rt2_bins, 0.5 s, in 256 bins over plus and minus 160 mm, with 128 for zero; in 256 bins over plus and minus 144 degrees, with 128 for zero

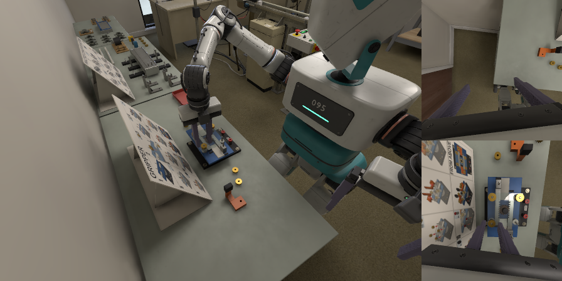R 470 -188 114, 0 0 -100, -99 16 0, 34. L 346 293 207, 0 0 -100, 23 -97 0, 128. Base. Camera 684 266 651, -32 -60 -73, -85 52 -5

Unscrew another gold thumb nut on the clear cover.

0 128 128 112 128 128 128 254 128 128 128 128 128 128 0 128 128 128
